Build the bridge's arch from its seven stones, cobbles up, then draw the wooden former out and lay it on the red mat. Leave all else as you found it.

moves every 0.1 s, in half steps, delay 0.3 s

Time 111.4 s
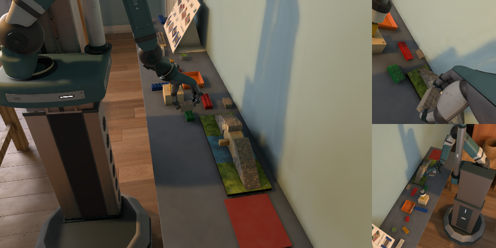C538 R507656477507599486590500544045t515515624i521574626m504575626e453519463

B561505584
B560505581
B558505578
B555504574
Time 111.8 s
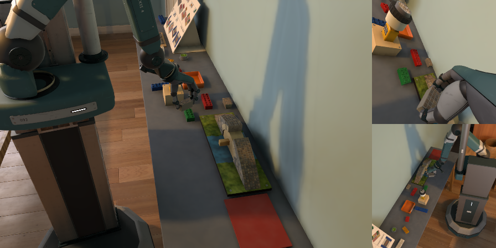C538 R506656479510599488577500564045t515515624i521574626m504575626e457519453

B551504567
B546503561
R500498500 B540503553
B532502543
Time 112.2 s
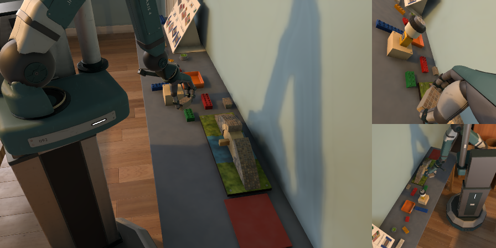C538 R505656481513599490561500580045t515515624i521574626m504575626e463519444

R500500500 B524501533
B517501522
R500500500 B509501513
R501498498
